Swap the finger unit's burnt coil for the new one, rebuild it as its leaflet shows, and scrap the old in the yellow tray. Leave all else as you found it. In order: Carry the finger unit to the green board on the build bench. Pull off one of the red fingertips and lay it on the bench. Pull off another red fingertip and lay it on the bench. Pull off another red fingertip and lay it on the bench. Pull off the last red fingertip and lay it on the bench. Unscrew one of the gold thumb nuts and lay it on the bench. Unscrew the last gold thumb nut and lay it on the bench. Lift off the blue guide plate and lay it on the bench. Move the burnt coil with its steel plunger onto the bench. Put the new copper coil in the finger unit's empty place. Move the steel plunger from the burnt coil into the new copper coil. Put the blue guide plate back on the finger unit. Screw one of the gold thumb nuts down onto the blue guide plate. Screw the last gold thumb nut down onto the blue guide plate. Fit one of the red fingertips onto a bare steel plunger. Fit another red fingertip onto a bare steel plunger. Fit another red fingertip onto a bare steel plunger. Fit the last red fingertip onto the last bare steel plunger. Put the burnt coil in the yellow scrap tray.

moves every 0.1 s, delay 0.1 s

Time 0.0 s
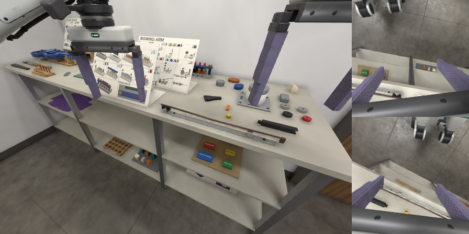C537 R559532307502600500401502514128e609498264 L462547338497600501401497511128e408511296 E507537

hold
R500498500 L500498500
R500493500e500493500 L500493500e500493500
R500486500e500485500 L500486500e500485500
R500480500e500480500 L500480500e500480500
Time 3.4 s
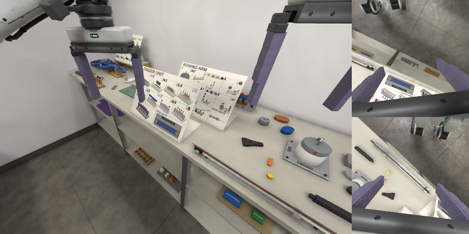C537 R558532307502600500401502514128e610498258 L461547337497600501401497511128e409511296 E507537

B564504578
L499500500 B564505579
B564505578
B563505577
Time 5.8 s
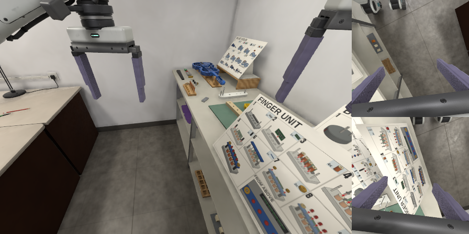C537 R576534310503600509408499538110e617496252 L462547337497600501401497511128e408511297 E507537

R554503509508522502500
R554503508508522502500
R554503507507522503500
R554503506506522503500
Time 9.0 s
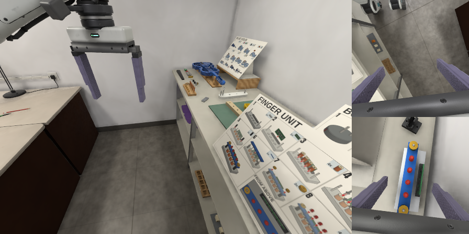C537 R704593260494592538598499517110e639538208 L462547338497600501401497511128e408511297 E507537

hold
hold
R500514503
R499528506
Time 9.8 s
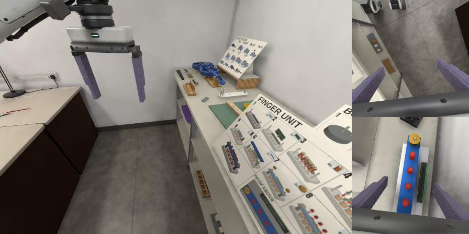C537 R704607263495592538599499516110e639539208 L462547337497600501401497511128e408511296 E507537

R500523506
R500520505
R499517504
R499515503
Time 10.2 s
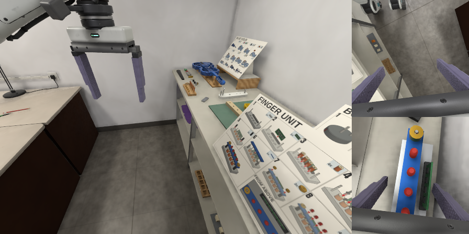C537 R704617265495592538599499516110e639539211 L462547337497600501401497511128e408511296 E507537

R500512502
R500508502
R500504501
hold
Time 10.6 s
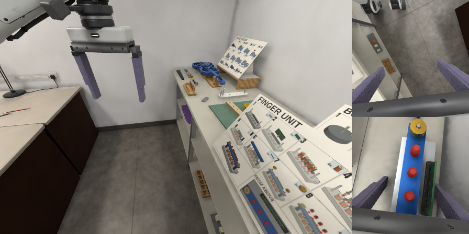C537 R703621266495592539599499516110e639539214 L462547337497600501401497511128e408511296 E507537

hold
R500500501500500500460
R500500500500500500460
R500500500500500500460
R500500500500500500460
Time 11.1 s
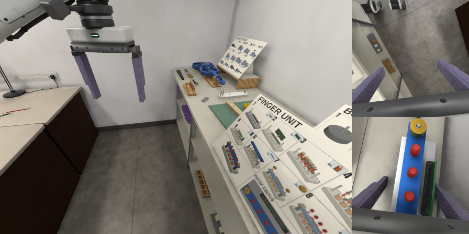C537 R704621266495592539599499516108e639539215 L462547337497600501401497511128e408511296 E507537

R496500500500499501460
R496500500500499501490
R496499500499499500490
R496497500499499500490
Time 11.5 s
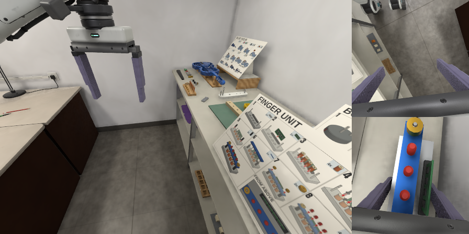C537 R704621266495592539599498516086e639539215 L461547337497600501401497511128e408511296 E507537

R496493500500499501500
R496487500
R494480501
R493472502
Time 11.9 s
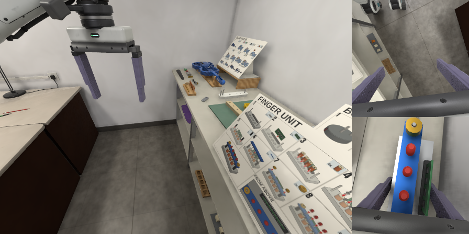C537 R703621265495593537599499516086e638539213 L461547337497600501401497511128e407511296 E507537

R492469502e499501479
R495471500e499499485
hold
hold
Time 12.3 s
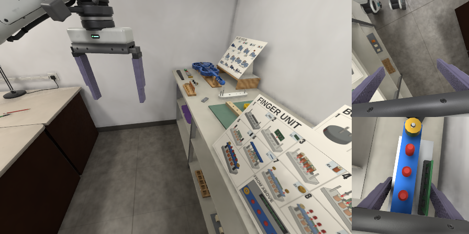C537 R701613265495593537599499516086e638540206 L461548337497600501401497511128e407512296 E507537

R499492501
hold
hold
R499487501e500495499 L498495499e500495500
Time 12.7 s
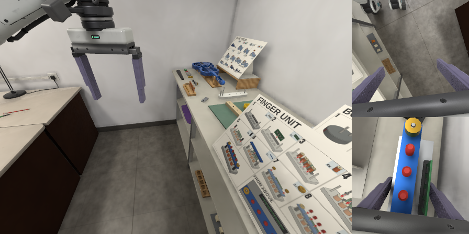C537 R701612265495593537599499516086e638540206 L461548337497600501401497511128e407512296 E507537

R499480500e500488499 L498488499e500488500
R499475500e500483499 L498484499e500483500
R499477499e500484499 L497486499e499485500
R499485499e500490501 L497492500e499491500
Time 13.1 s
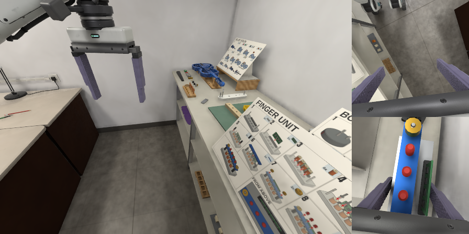C537 R701612266495593538599499516086e638540206 L461548337497600501401497511128e407511296 E507537

R499491499
hold
R498492500502500500500 L498500499
hold
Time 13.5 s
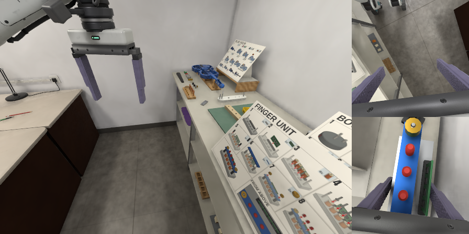C537 R701613266495593538599499516086e638540206 L461548338497600501401497511128e407512296 E507537

R499492499
R498486501
R497477505
R494463511501499501500
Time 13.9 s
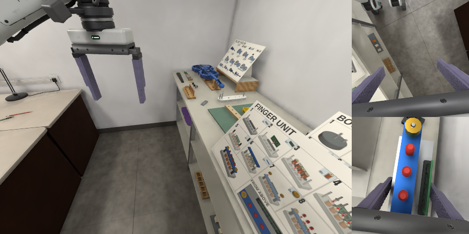C537 R700612266495592538599499516086e637540205 L461548337497600501401497511128e407512296 E507537

R490451517
R488444521501500501500
R487443521501500501500
R486445522
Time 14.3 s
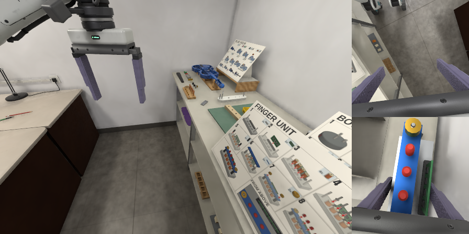C537 R698596272493593537599501516086e638538208 L461548337497600501401497511128e407512296 E507537

R484447523502499501500
R481447525
R479448527
R475450528
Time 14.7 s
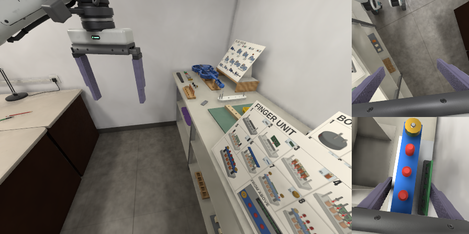C537 R692576282492593537599502517086e638533215 L461548337497600501401497511128e407512296 E507537

R471453527503499500500
R466457526503498500500
R463460525503497500500
R458465523502496500500e498488506
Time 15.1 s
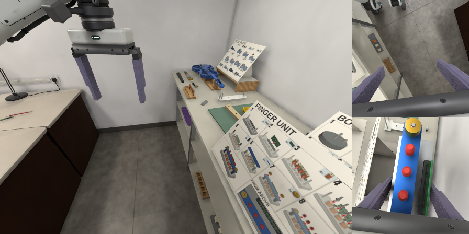C537 R680559294492592538598501518086e638528221 L461548337497600501401497511128e407512296 E507537

R453471520502494500500
R450476516502492500500
R448480514502491501500
R447485511502489501500
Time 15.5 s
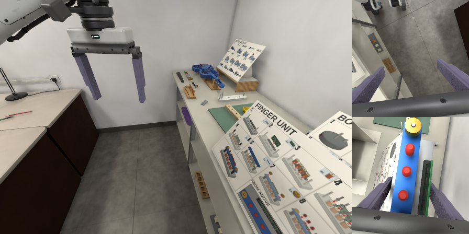C537 R661548303490592538597500525086e637525222 L461548337497600501401497511128e407511296 E507537

R445487509502487500500
R444489506501486500500
R444491503501486500500
R445492502501485501500
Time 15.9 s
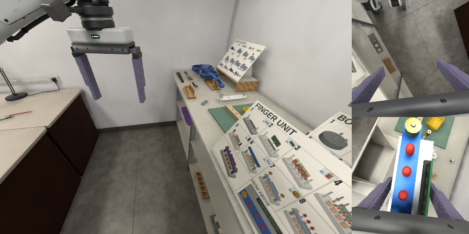C537 R638546308483592536590500543086e637525223 L461548337497600501401497511128e407511296 E507537

R445493501501485501500e499495506
R445493500501485501500e498492506
R445494499501484501500e497491509
R445495498501484501500e497493511
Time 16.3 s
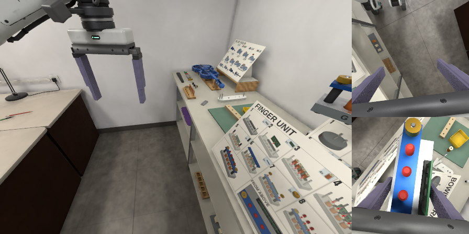C537 R614547308476592530579500562086e637524225 L462548337497600501401497511128e407512296 E507537

R445496498501485501500e496491514
R446496498501485501500e495490516
R446496498501484501500e494490518
R447496498501484502500e492489521
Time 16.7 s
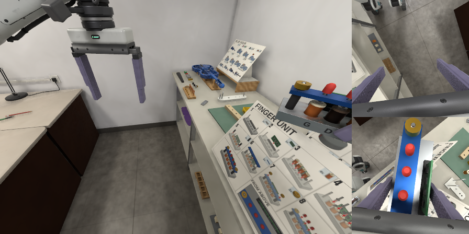C537 R590548308470593523562500579086e635520231 L462548337497600501401497511128e407511296 E507537

R448496498500485502500e491489522
R457496498500488501500e491490520
R470495498501491501500e493493514
R485494499501495502500e497497506
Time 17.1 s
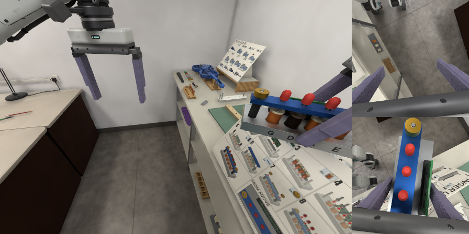C537 R569550307466593515542501591086e632516241 L462548337497600501401497511128e408511296 E507537

Re499498501
hold
hold
hold
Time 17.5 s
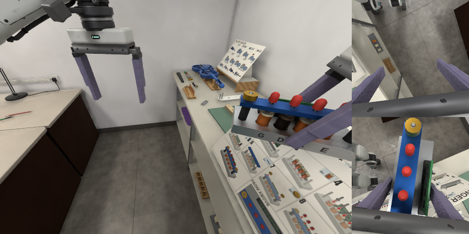C537 R565550307464592514538501593086e631515242 L462548337497600501401497511128e407511296 E507537

hold
R500492499
R500492498
hold
hold
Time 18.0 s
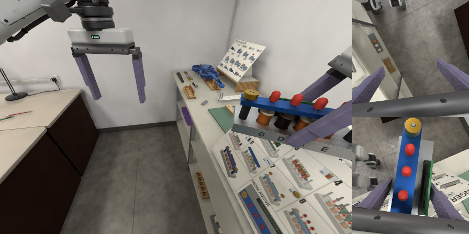C537 R565550307464592514538501592086e631515242 L462548337497600501401497511128e407512296 E507537

hold
B500500502
R500493499500500501500 B500500512
B500500529
R497493499 L497500499 B500500546
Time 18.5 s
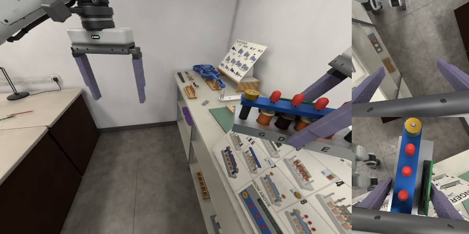C537 R565550307464592514538501592086e631515242 L461548337497600501401497511128e407512296 E507537

B500500558
B500500562
R500493499 B500500560
B499500551
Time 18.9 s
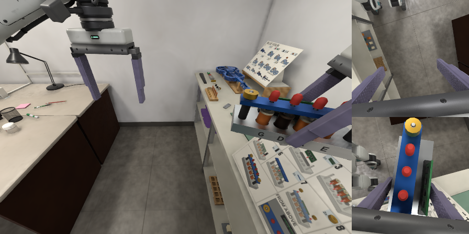C537 R564550307464592513538501592086e631515243 L461548337497600501401497511128e407512296 E507537

B499500537
B500500519
B502500505
R503494498 L502499499 B506500499
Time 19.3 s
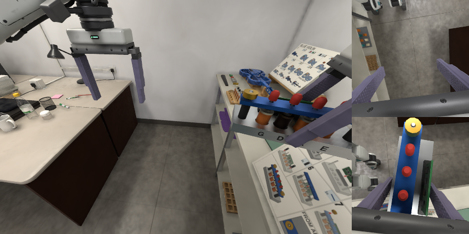C537 R564550307464592513538501592086e631515243 L461548337498600501401497511128e408512296 E507537

B511500499
B516500500
B521500500
L499500500 B527500500
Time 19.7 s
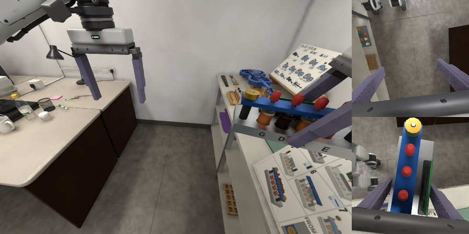C537 R565550307464592514538501592086e631515243 L462548337497600501401497511128e407512296 E507537

B532500500
B537500500
B541500500
B545500501
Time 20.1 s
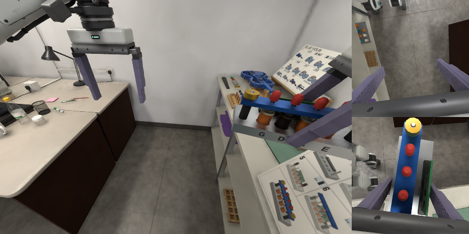C537 R565550307464592514538501592086e631515243 L462548337497600501401497511128e407512296 E507537

B549500501
B553500500
B557500500
B560500500
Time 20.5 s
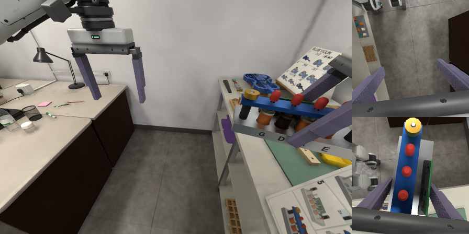C537 R565550307464592514538501592086e631515243 L462548337497600501401497511128e408512296 E507537

B563500500
B566500500
B568500500
B569500500
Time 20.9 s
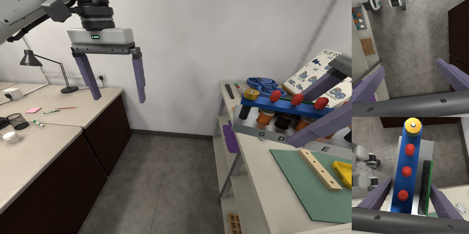C537 R565550307464592514538501592086e631515243 L462548337497600501401497511128e408512296 E507537

B571500500
B572500500
B573500500
B574500500
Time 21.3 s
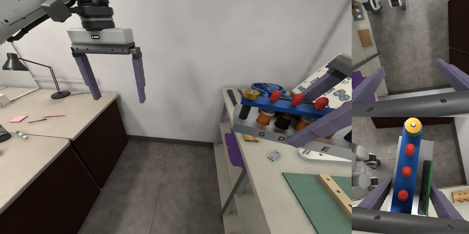C537 R565550307464592514538501592086e631515243 L462548337497600501401497511128e408512296 E507537

B574500501
B573500501
B572500500
B570500500
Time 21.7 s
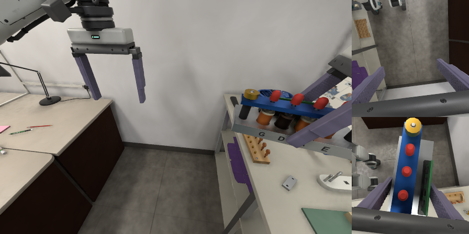C537 R565550307464592513538501592086e631515242 L462548337497600501401497511128e408511296 E507537

B569500500
B567500500
B565500500
B562500500
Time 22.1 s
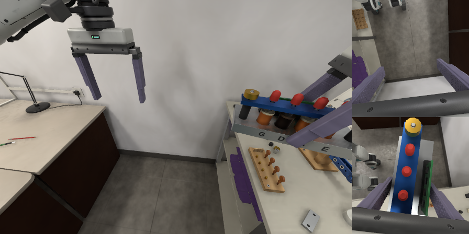C537 R565550307464592513538501592086e631515242 L462548337497600501401497511128e408512296 E507537

B559500500
B555500500
B552500500
B548500500
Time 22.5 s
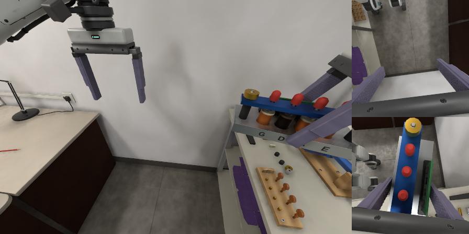C537 R565550307464592513538501592086e631515242 L462548337497600501401497511128e408511296 E507537

B544500500
B539500500
B535500500
B530500500
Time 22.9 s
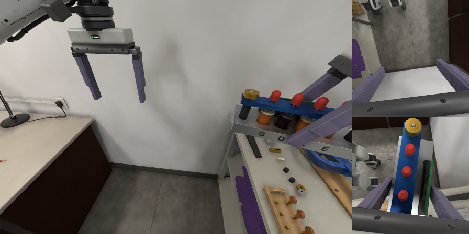C537 R565550307464592513538501592086e631515242 L462548337497600501401497511128e408511296 E507537

B525500500
B519500500
B514500500
B509500500
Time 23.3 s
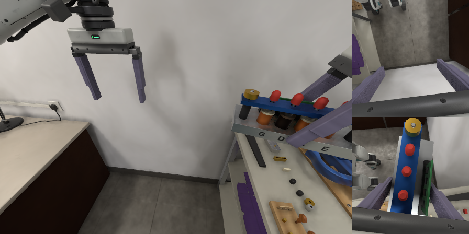C537 R565550307464592513538501592086e631515242 L462548337497600501401497511128e408511296 E507537

hold
B501500497
B500500490
B500500482
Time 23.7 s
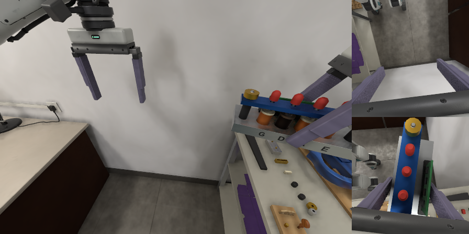C537 R565550307464592513538501592086e631515242 L462548337497600501401497511128e408511296 E507537

B500500474
B500500466
L500499499 B500500459
B500500453
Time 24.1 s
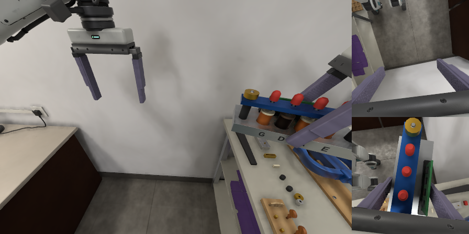C537 R565550307464592514538501592086e631515242 L462548337497600501401497511128e408512296 E507537

R501494498 B501500447
L500500499 B501500441
B500500435
R500493498 B499500430
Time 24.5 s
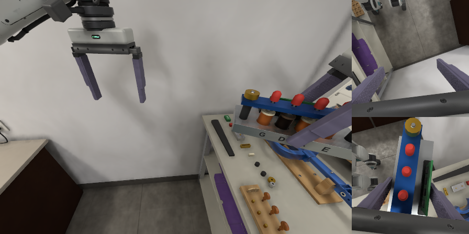C537 R565550306464592514538501592086e631515242 L462548338497600501401497511128e408511296 E507537

L500499498 B500500427
B500500424
B500500421
B500500419
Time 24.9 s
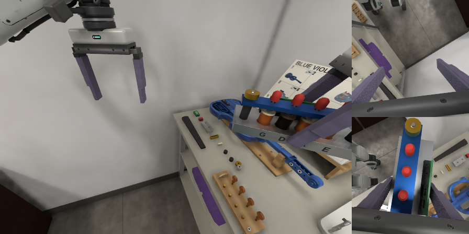C537 R565550306464592514538501592086e631515242 L462548338497600501401497511128e408511296 E507537

B500500418
R500493498 B500500418
B500500419
B500500420
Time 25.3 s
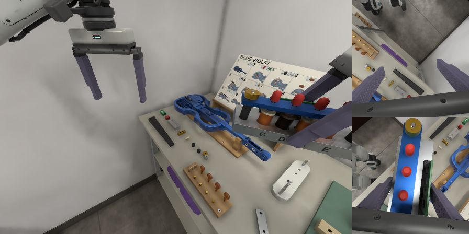C537 R565550306464592514538501592086e631515242 L462548338497600501401497511128e408511296 E507537

B500500422
B500500424
B500500428
B500500432
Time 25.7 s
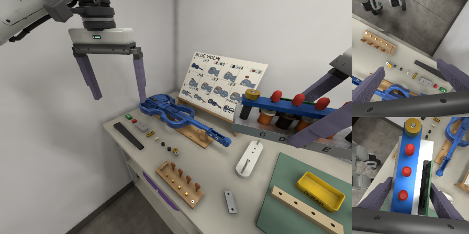C537 R565550306464592514538501592086e631515242 L462548338497600501401497511128e408511296 E507537

B500500437
B500500443
B500500449
B500500455
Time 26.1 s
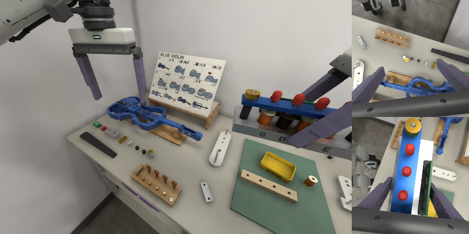C537 R565550306464592514538501592086e631515242 L462548338497600501401497511128e408511296 E507537

L498499499 B500500461
R499494499 B500500469
B500500477
B500500484
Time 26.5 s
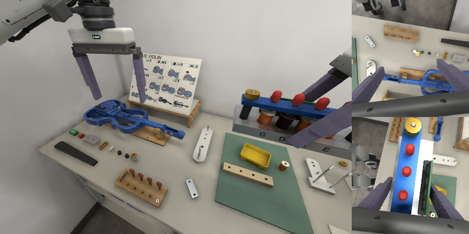C537 R565550306464592514538501592086e631515242 L462548338497600501401497511128e408511296 E507537

R498493499 L498500498 B500500492
hold
R499493499
hold
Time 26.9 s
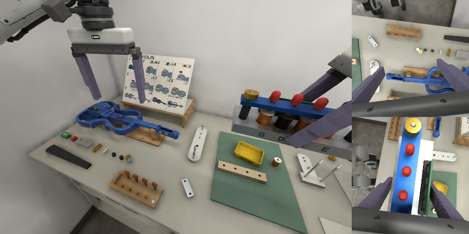C537 R564550306464592514538501592086e631515242 L462548337497600501401497511128e407512296 E507537

hold
hold
E490506
E464520
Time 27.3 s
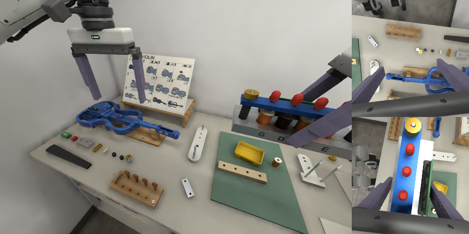C537 R565550307464592514538501592086e631515242 L462548337497600501401497511128e407512296 E507537

E433538
E409551
E404554
E420545
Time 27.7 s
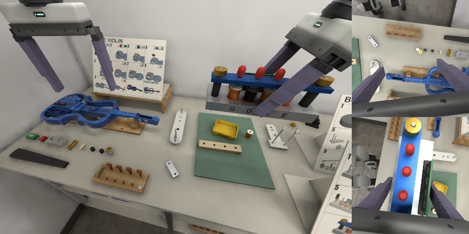C544 R545547320462592505516501599086e624512273 L438546327497600500401497488128e395509274 E494544

hold
hold
hold
hold
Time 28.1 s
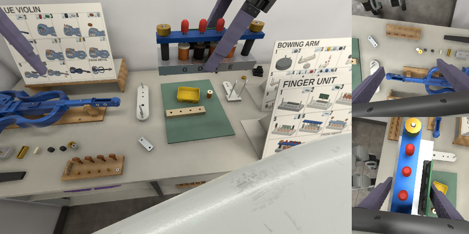C553 R520544331462592495489501599086e608509306 L414543308497600500408497462128e387506246 E479553

hold
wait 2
B498500500
B489500500
B479500500
